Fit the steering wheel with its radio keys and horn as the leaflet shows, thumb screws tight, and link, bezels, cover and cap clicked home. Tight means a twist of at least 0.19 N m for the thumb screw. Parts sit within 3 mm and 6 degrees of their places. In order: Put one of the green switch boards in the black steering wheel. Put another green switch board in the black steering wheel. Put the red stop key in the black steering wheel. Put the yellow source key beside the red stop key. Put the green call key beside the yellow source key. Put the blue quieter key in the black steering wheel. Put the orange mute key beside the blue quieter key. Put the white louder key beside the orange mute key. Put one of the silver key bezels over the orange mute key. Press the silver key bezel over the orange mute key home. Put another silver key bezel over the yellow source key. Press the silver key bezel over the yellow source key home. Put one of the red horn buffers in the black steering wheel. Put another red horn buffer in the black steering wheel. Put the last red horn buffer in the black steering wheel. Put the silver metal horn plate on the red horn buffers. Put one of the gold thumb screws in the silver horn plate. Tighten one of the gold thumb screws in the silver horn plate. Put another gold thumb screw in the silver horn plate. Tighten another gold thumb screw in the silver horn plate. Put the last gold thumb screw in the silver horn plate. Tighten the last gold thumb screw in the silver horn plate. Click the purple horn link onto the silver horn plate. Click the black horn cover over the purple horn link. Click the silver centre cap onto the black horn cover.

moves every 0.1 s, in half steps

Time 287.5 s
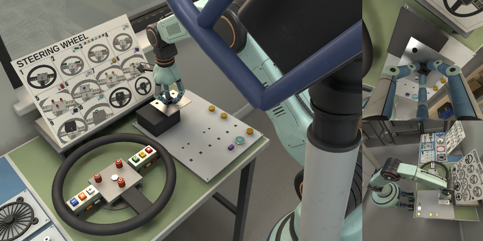C543 R479683469500600501572499569019t500485645i516509646m484509646e525583405

R465500439
R465500439
R465498439500500500500
R465498439
R467500438500498500500
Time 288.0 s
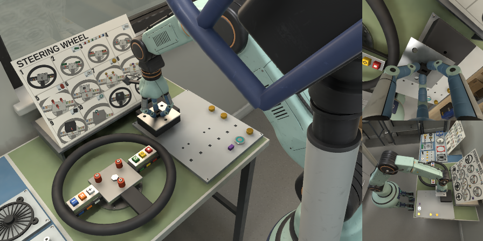C543 R469683452501600502572498569019t500485645i516509646m484509646e522578396

R467502438
R465498439500500500500t500505498
R465498439
R467500438500500500500i481496491
R467500438
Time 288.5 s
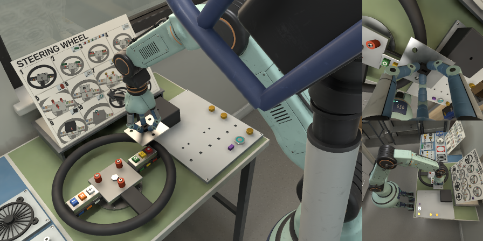C543 R461683437501600502572498570019t500485645i516509646m484509646e519576389

R465496439500500500500
R465496439
R465498439500500500500
R465500439
R465500439500500500500
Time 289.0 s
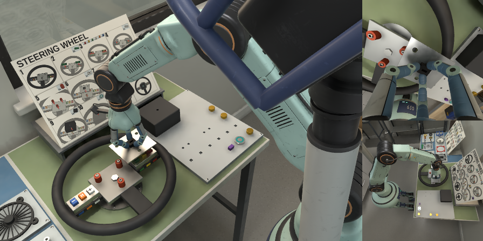C543 R450683419501600503572497570019t500485645i516510646m484509646e515575382

R468502439
R468502442500500500500
R469500447
R473498454500500500500
R479500460
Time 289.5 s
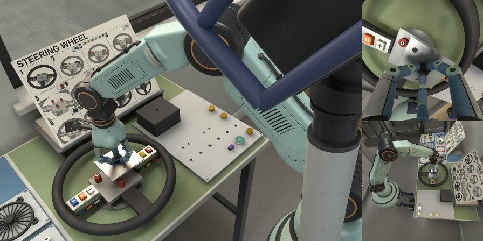C543 R442683404501600503572497569019t500485645i516510646m484509646e511575376

R481506468
R487510480
R492514488i480496491
R497516494
R500514497t500504498
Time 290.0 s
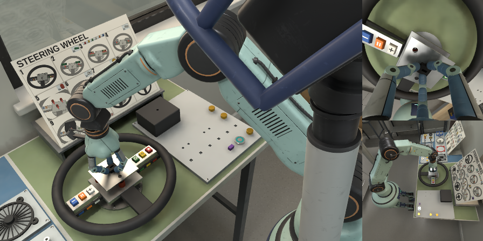C543 R439686399501600503572497570019t500485645i516510646m484509646e508577375

R500508500
hold
R500500500
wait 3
Rm520496490
hold
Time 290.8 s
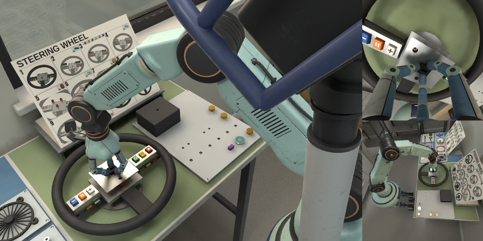C543 R439688398501600503572497570019t500485645i516510646m484509646e508578375

hold
R500500500501498501500
R497500500500496503500
R499502499
R500502500
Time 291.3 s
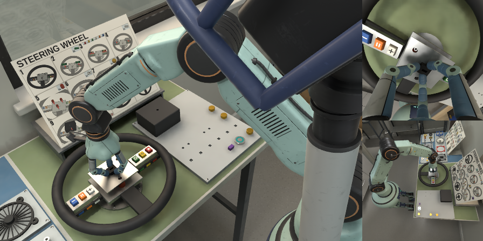C543 R439688398500600503571498571019t500485645i516510646m484510646e508577375

R501502501
R501502501
R500502500i480496490
hold
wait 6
R500500500499500501500
